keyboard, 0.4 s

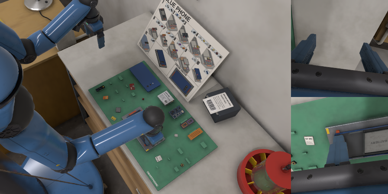R 74 1023 389, 0 100 0, -58 0 82, 0. L -180 937 854, 1 100 1, -63 0 78, 94. Base. Camera 1069, 5 86 50, 100 -6 0

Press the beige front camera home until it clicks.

R> f7
